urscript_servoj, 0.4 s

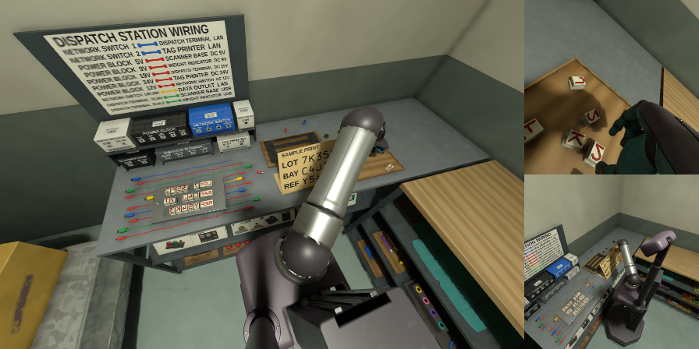R joints 48 64 -15 60 -18 28 52, 422 -615 69, 1 0 -100, 1 -100 0, 25, tips 15 19 124, 15 74 125, 6 43 74, -10 40 66, -22 39 60. Torso joints 758. Base. Camera 10 127 772, 53 -18 -83, -32 -95 0
servoj([0.8425, 1.1244, -0.2569, 1.0387, -0.3164, 0.4873, 0.9150])
rq_move(189)
set_thumb([0.015, 0.019, 0.124])
set_index([0.015, 0.074, 0.125])
set_middle([0.006, 0.043, 0.074])
set_ring([-0.010, 0.040, 0.066])
set_little([-0.022, 0.039, 0.060])
set_torso([0.758])
set_base([0.000, 0.000, 0.0000])

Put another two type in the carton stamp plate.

servoj([0.8345, 1.1540, -0.2714, 1.0245, -0.3155, 0.4764, 0.9332])
set_middle([0.006, 0.044, 0.074])
set_little([-0.021, 0.039, 0.059])
set_base([0.000, 0.000, -0.0001])
